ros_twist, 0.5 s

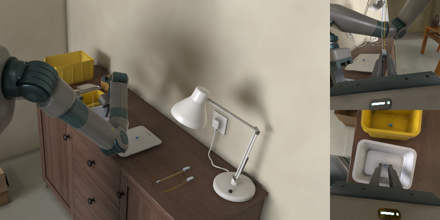R 651 -326 25, 24 25 -94, 71 -70 0, 24. L 467 -294 117, -49 -85 -21, -86 50 0, 12. Camera -1080 -758 1114, 86 8 -50, 14 -99 8

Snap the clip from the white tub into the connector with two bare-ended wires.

right_twist: {linear: {x: 0.000, y: 0.001, z: -0.010}, angular: {x: 0.00, y: 0.00, z: 0.00}}
right_gripper: {position: 0.024}
left_twist: {linear: {x: 0.000, y: 0.000, z: 0.000}, angular: {x: 0.00, y: 0.00, z: 0.00}}
left_gripper: {position: 0.000}
